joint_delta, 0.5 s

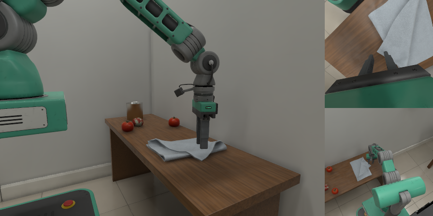R joints 15 37 28 71 0 45 9, 580 -139 66, 0 0 -100, 40 92 0, 35. Torso joints 267. Camera 179 -619 288, 46 87 -17, 89 -47 -1

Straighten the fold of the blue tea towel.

R499540509481502470505500
